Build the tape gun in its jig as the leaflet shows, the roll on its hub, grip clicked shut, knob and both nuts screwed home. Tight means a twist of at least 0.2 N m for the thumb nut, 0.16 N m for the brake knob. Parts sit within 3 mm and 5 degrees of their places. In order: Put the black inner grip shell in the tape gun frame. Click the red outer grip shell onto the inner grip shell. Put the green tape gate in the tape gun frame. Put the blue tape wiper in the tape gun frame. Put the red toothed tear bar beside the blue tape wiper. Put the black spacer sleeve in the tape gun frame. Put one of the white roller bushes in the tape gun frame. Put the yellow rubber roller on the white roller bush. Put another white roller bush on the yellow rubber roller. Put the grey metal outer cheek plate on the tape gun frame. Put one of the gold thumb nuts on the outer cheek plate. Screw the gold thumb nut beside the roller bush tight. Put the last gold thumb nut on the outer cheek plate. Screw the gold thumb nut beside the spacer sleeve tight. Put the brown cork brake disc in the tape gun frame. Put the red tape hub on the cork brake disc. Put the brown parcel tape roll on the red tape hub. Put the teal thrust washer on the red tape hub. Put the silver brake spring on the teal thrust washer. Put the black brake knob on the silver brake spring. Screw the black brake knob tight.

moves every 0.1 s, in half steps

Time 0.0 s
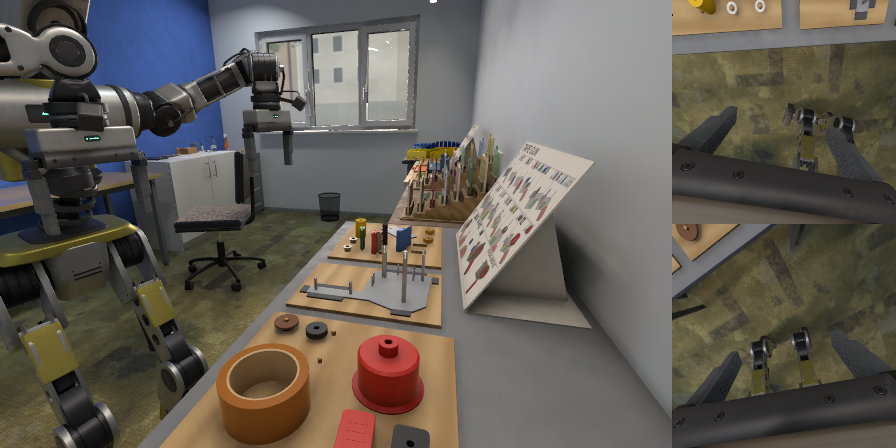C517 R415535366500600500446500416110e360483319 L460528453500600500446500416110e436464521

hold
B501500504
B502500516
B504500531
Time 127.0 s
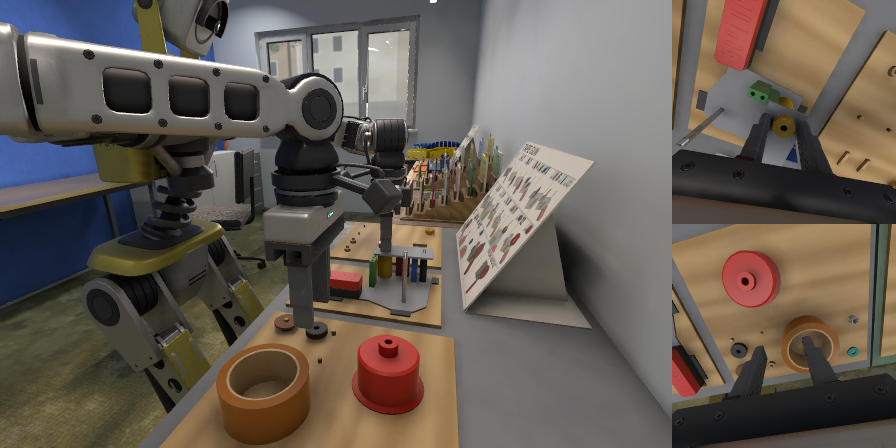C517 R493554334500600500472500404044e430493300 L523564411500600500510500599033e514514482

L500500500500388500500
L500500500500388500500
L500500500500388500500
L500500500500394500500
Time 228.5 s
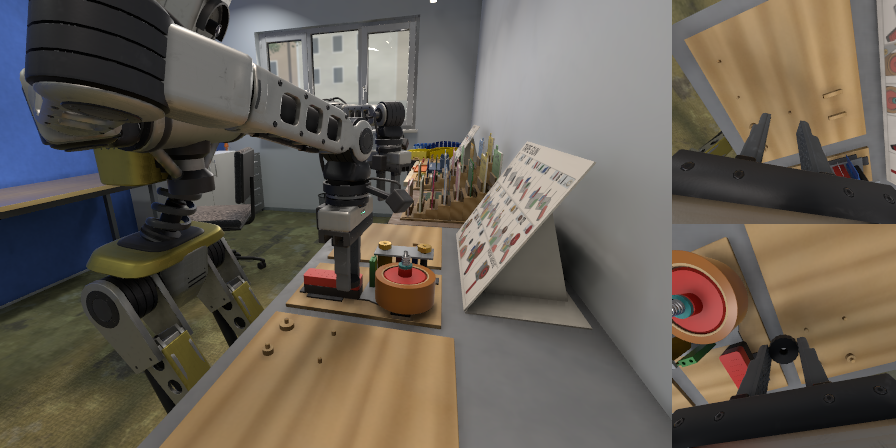C517 R504563371500600500464500407033e461488318 L532554469500600501565500424033e495499530

R582440551500434500500
R580444549500436500500
R571458542500444500500
R557476535500454497500
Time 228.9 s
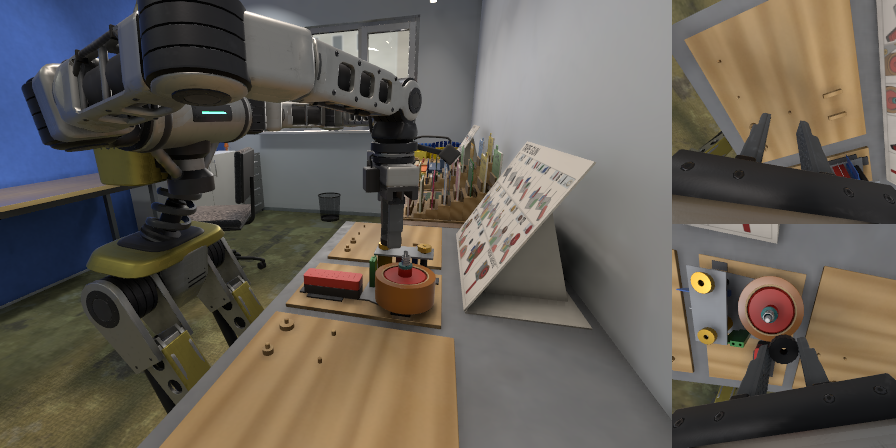C517 R523550382499600500516500401033e472486332 L532554469500600501565500424033e495499530

R538504522500468497500
R523526512500482500500
R510528505
R501518502
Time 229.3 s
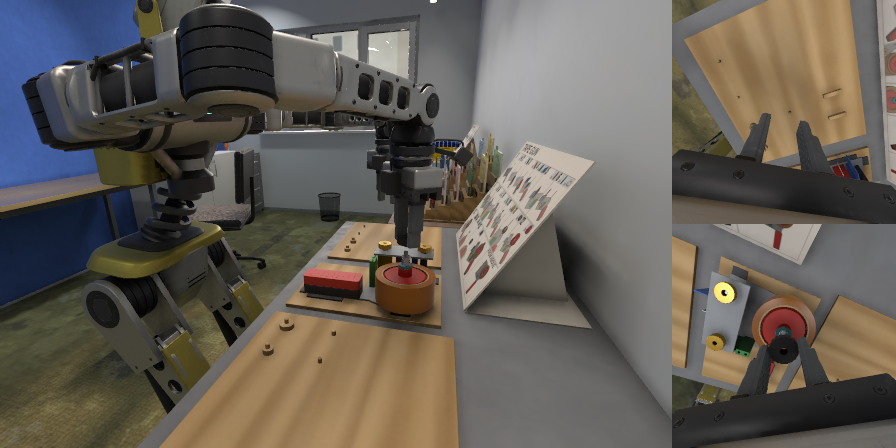C517 R529553385499600500532500405033e476488338 L532554469500600501565501424033e495499530

hold
R500502500
hold
hold
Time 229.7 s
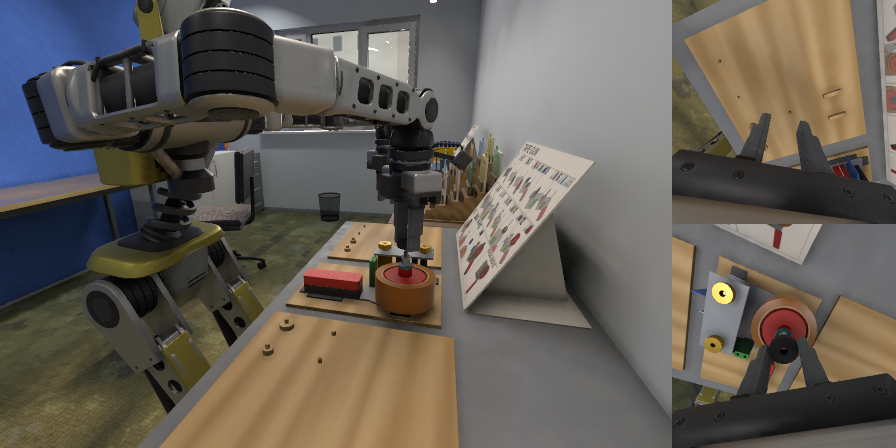C517 R529554385500600500532500405033e476489338 L532554469500600501565500424033e495499530

R497504500500500497500
R497508500
R499508498
R500508500
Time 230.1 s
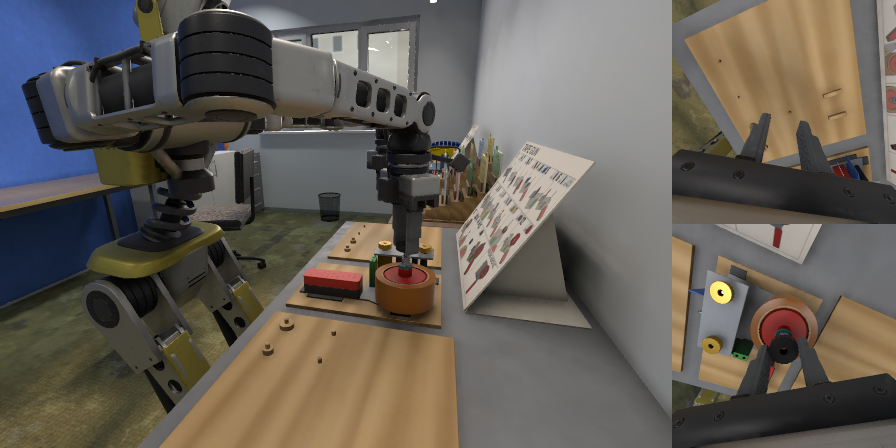C517 R529555385501600500532500405033e476489337 L532554469500600501565500424033e495499530

R500508500
R500506500
R500506500
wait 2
R500506500500546500500
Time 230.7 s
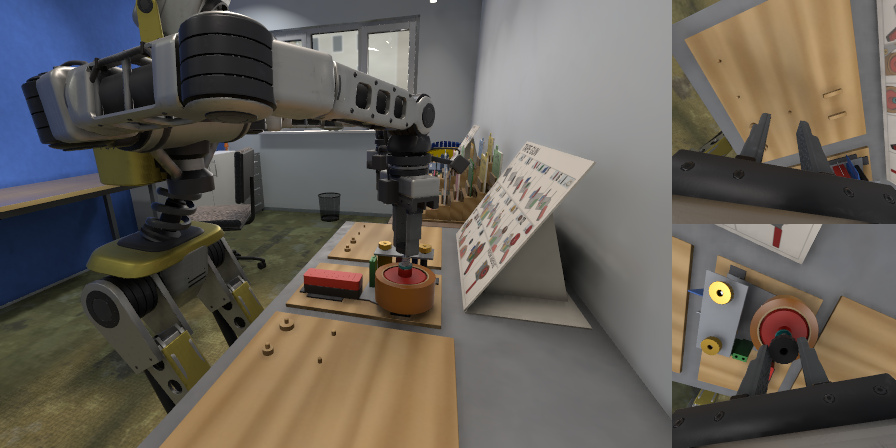C517 R529556385501600500532500405033e476490337 L532554469500600501565500424033e495499530

R501508502500594500500
R501508502500610500500
R501508502502612499500
R501508502502612499500
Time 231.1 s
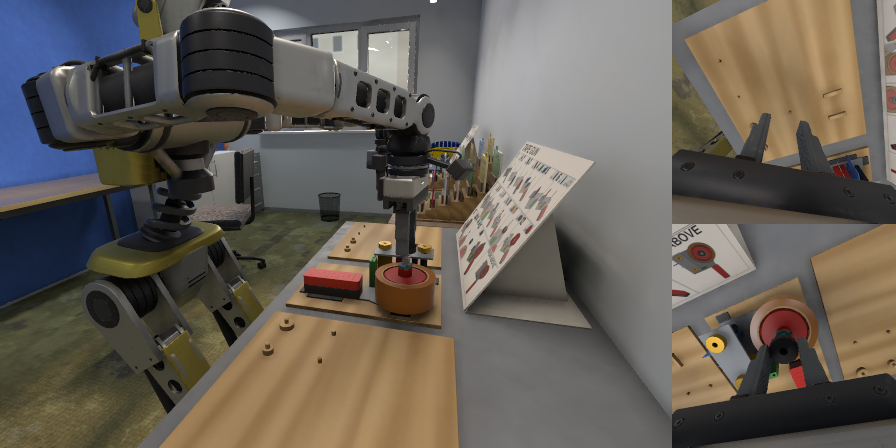C517 R529556385501600499448500414033e476489337 L532554469500600501565500424033e495499530

R501506502500612500500e501492504
R501506502501614502500
R503506500502614499500
R502506499500612500500e500488506
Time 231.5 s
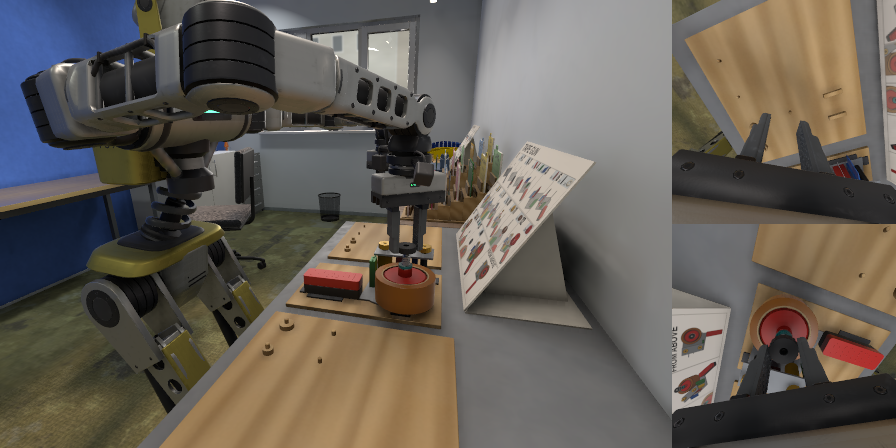C517 R529556386500600499404500472033e476487338 L532554469500600501565500424033e495498530

R502506499500612500500
R502506499500614500500
R502506499500614500500
R502506499500614500500
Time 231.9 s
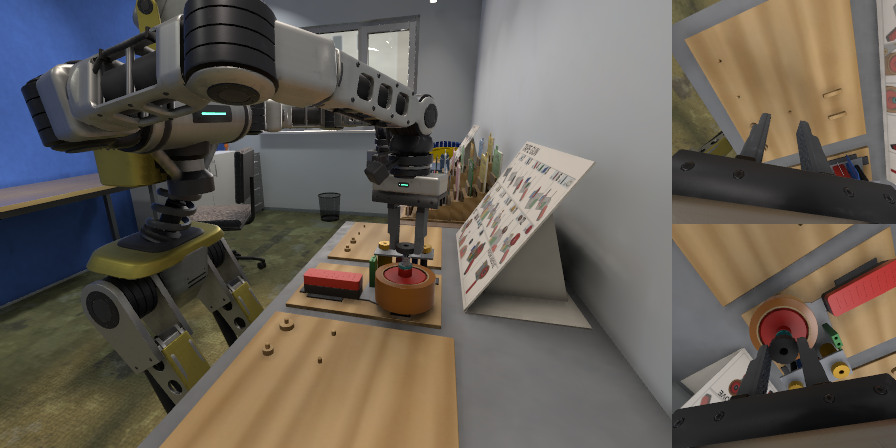C517 R529556386499600500422500562033e476485339 L532554469500600501565500424033e495499530

R500506500500612500500
R500506500500612500500
R500506500500614500500
R500506500500614500500
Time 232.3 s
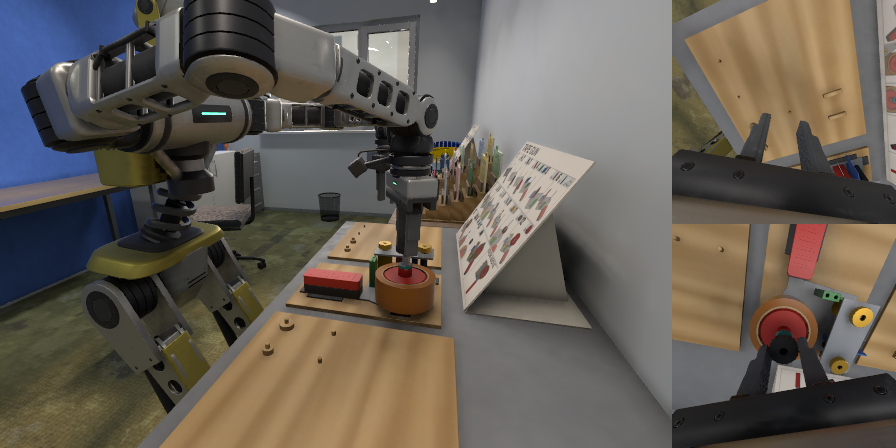C517 R529556385499600500495500600033e476483340 L532554469500600501565500424033e495499530

R498506501500612500500e500484506
R498506501500612500500
R498506501500612500500
R498506501500612500500
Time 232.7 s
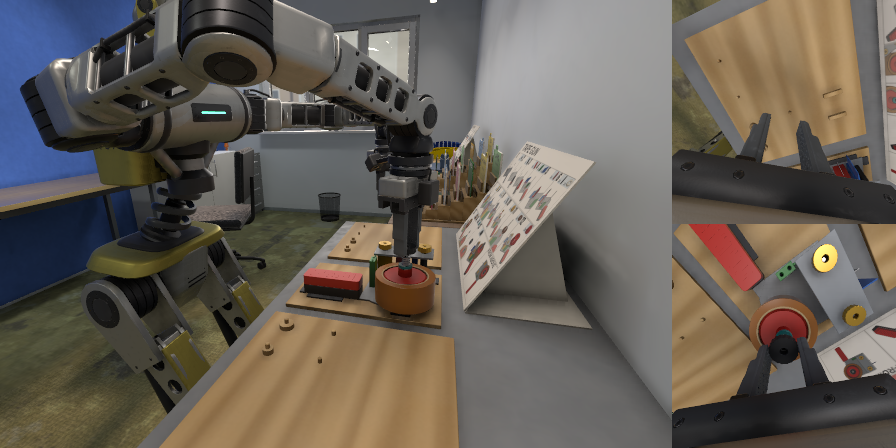C517 R529556385500600500571500570033e476480341 L532554469500600501565500424033e495499530

R498506501501614502500
R498506501501614502500
R500506503500612500500e499478514
R500506503500612500500
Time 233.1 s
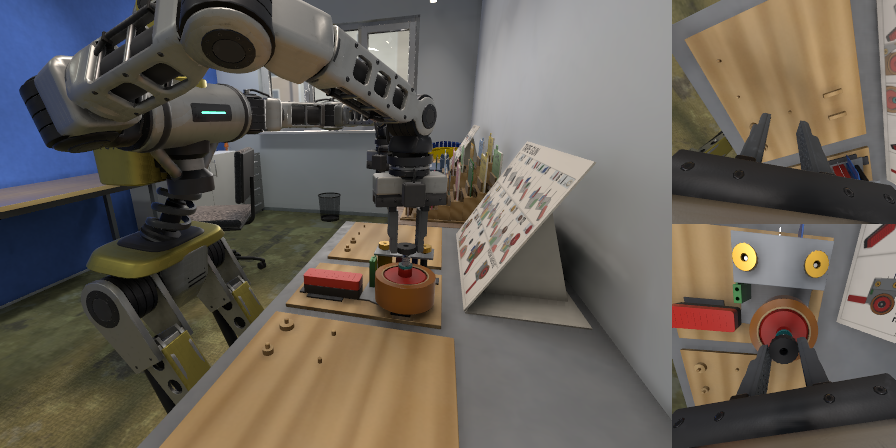C517 R529556385500600500600500493033e476476343 L532554469500600501565500424033e495499530

R500506503501606502500
R500506503500566500500
R500506503500524500500
hold
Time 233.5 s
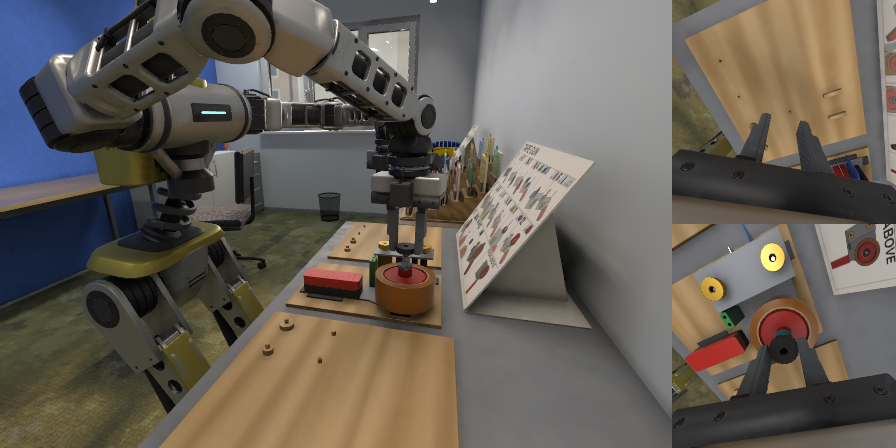C517 R529556385500600500589500454033e476474345 L532554469500600501565500424033e495499530

hold
R501506502502500499514
R501506502502500499508
hold
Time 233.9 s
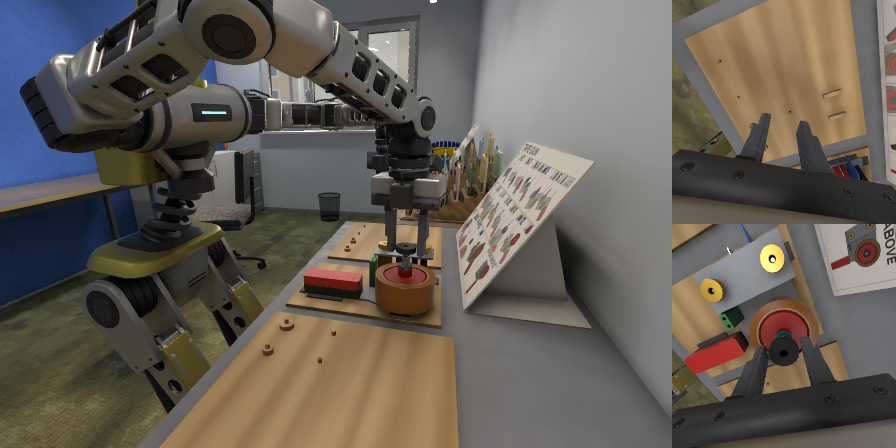C517 R529557385501600501589500454041e476474344 L532554469500600501565500424033e495499530

hold
R498500501500492500500
R498500501500450500500
R500500500498406501500
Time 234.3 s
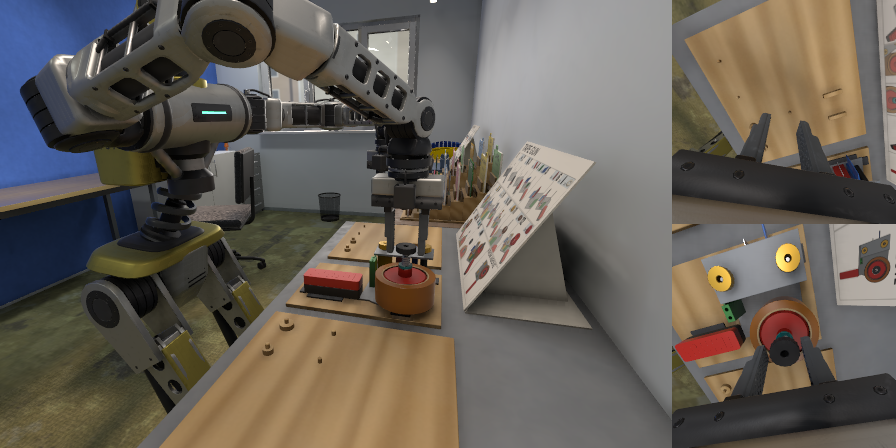C517 R529557386501600501598500479041e476475344 L532554469500600501565500424033e495499530

R500500500500386500500
R500500500500384500500
R500500500500382500500
R502500499500382500500
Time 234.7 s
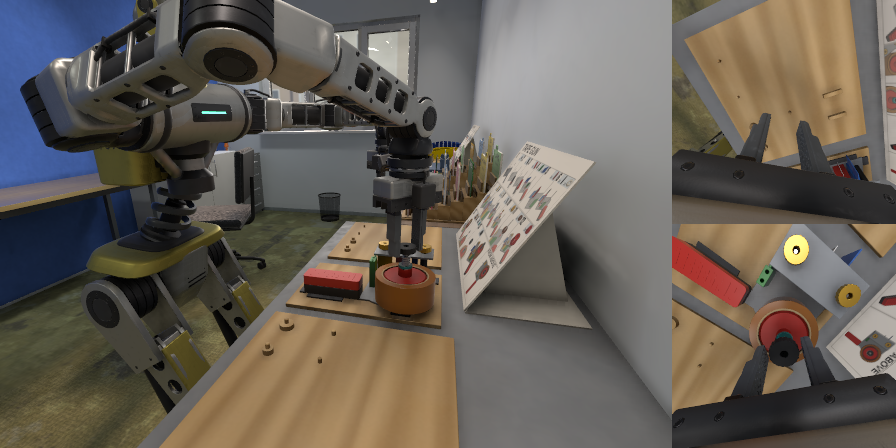C517 R529557386500600501578500563041e476479341 L532554469500600501565500424033e495499530

R499500498500382500500
R500500500500382500500
R500500500500384500500
R500500500500384500500e500508497
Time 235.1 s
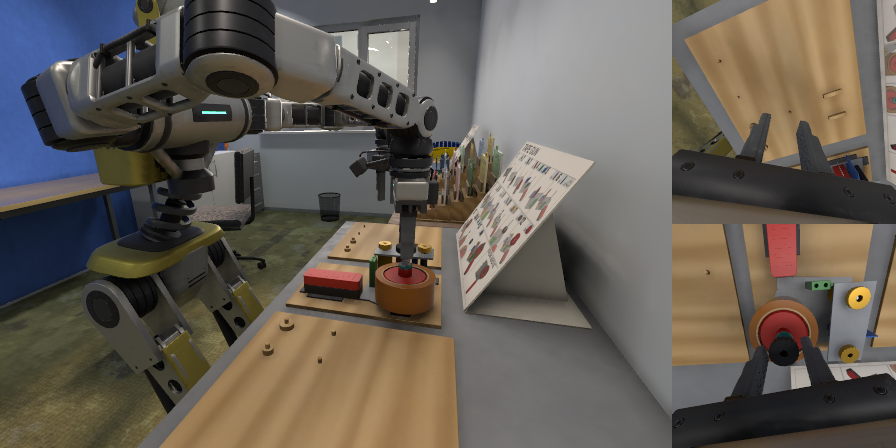C517 R529557385499600500500500600041e476483340 L532554469500600501565500424033e495499530

R500500500500382500500
R500498500500382500500
R500498500500382500500
R500500500500382500500
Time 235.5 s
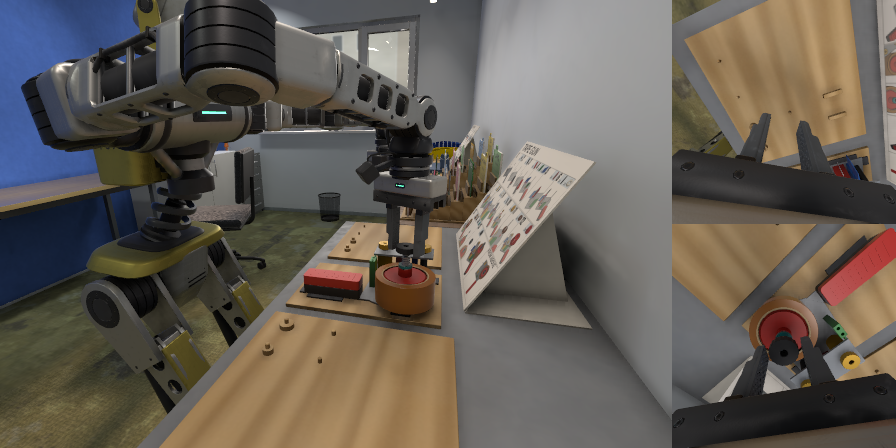C517 R529556385499600499422500562041e476485339 L532554469500600501565500424033e495499530

R501500502500382500500
R500500500500382500500e500506497
R500502500500382500500
R500502500500384500500
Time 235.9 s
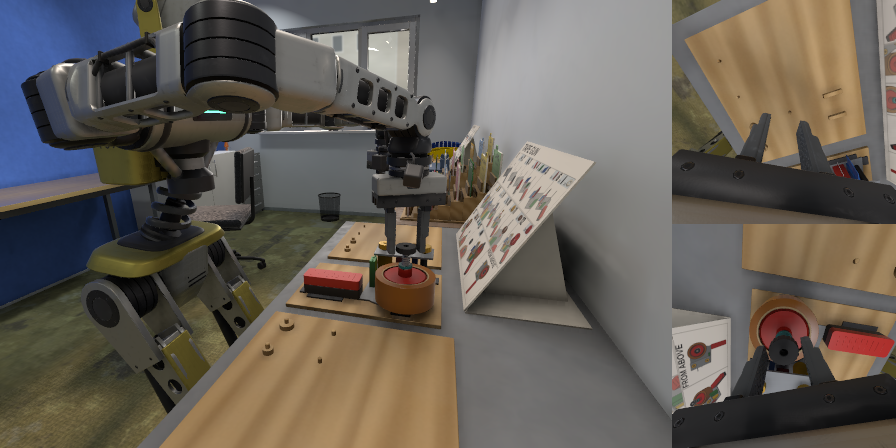C517 R529557386500600499402500478041e476487339 L532554469500600501565500424033e495498530

R500500500500384500500
R500498500500382500500
R500500500500382500500
R500500500500388500500
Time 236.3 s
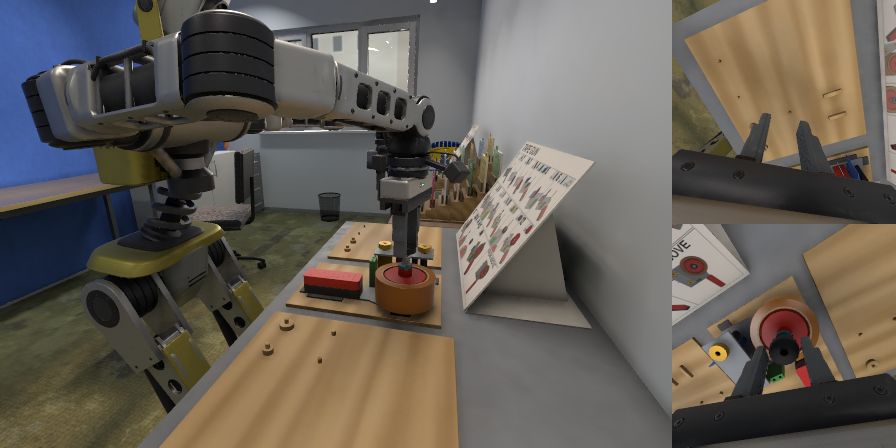C517 R529556385501600500455500410041e476489337 L532554469500600501565500424033e495499530

R500500500500420500500e500500500
R500500500500456500460
R500498500500482500500
hold
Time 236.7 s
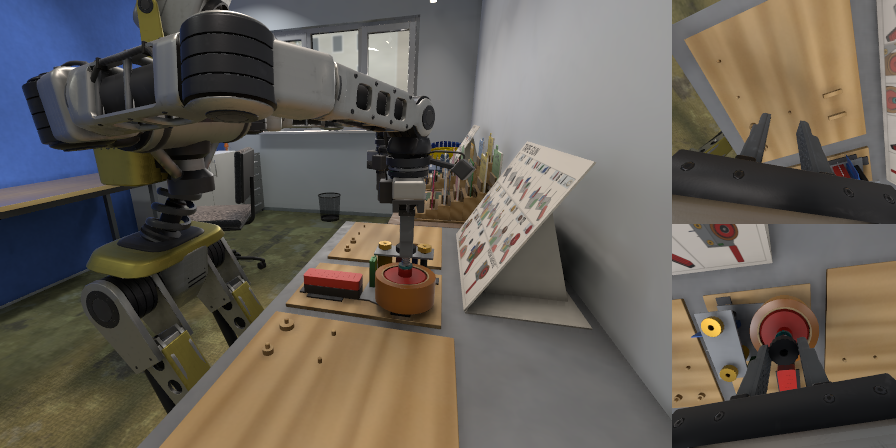C517 R529556385501600500484500401033e476490337 L532554469500600501565500424033e495499530

hold
R500498500500508500500
R500498500500548500500
R500498500500590500500
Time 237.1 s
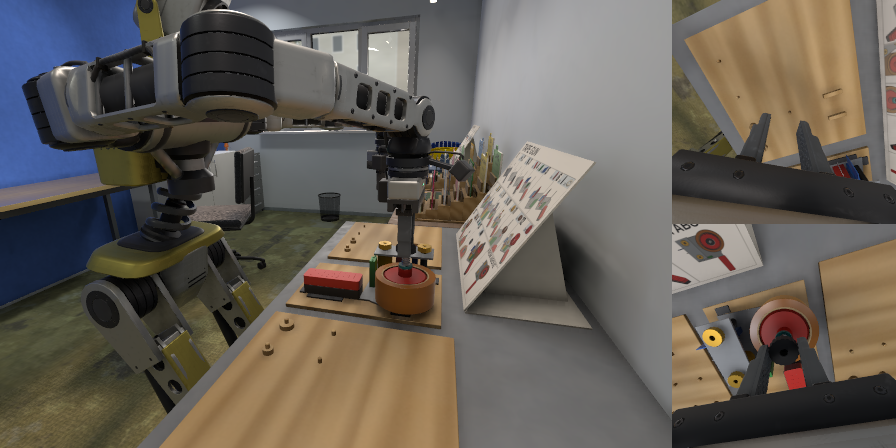C517 R529556385501600500460500408033e476489337 L532554469500600501565500424033e495499530

R500498500500608500500
R500498500500612500500
R500500500500612500500e502490506
R500500500500612500500
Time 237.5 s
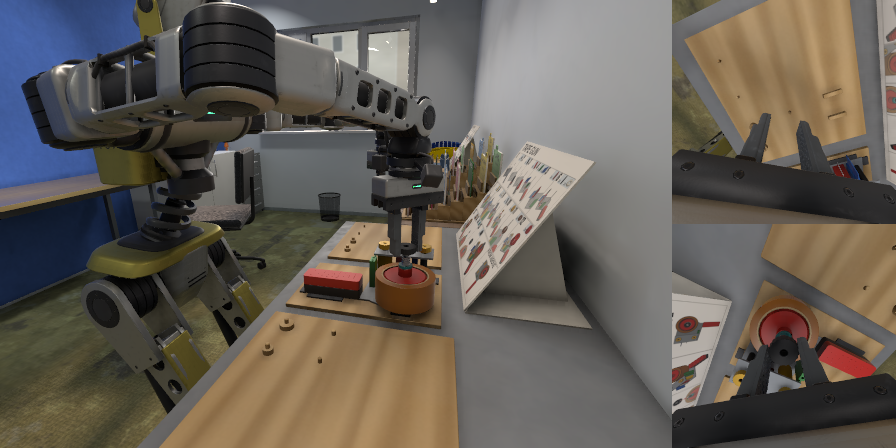C517 R529556385500600499405500469033e476488338 L532554469500600501565500424033e495499530

R500500500500612500500
R500498500500614500500e498486504
R500498500500614500500
R499498498500612500500
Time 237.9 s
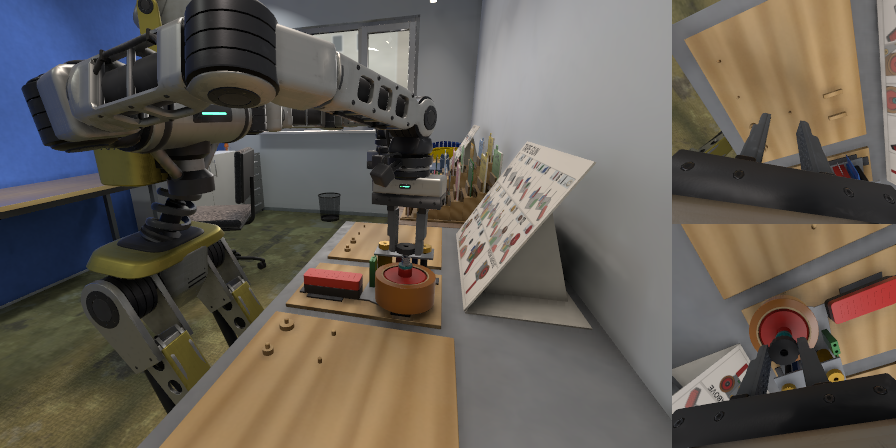C517 R529556385500600499414500552033e476486339 L532554469500600501565500424033e495499530

R499500498500612500500
R500500500500612500500
R498500501500612500500
R498500501500612500500e498484504
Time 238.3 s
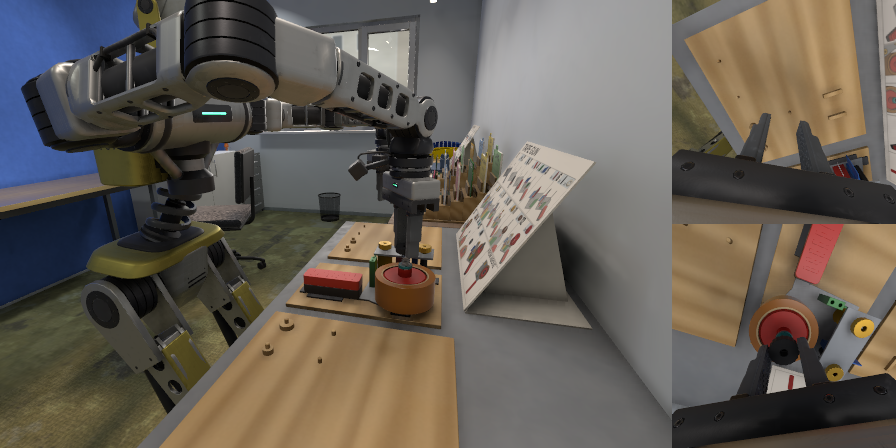C517 R529556385499600500482500598033e476484340 L532554468500600501565500424033e495499530

R498500501500612500500
R498500501500612500500
R498500501500612500500
R498500501500612500500
